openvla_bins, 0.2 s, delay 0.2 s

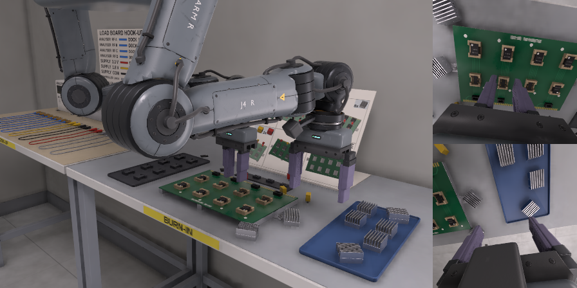R 200 86 753, -1 96 27, 74 19 -65, 94. L 47 75 960, -1 96 26, -70 -20 69, 33. Base. Camera 403, 1 -96 -26

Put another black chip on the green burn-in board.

128 128 128 128 128 128 255 120 118 161 129 139 131 82 128 128 128
